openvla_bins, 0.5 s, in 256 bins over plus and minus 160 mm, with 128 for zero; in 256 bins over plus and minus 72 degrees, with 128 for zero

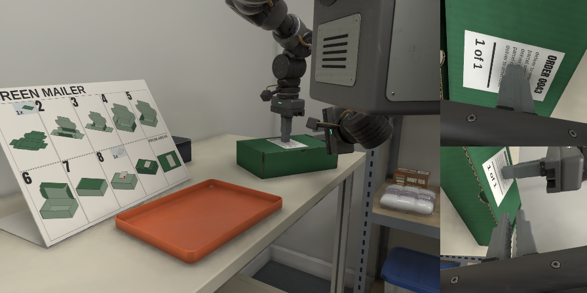R 259 -35 915, -21 4 98, -10 -99 1, 8. L 196 -26 1039, 0 97 26, -37 -24 90, 0. Base. Camera 308, -1 -97 -23

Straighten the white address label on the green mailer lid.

140 122 119 128 128 128 115 128 125 127 128 128 128 103 128 128 128
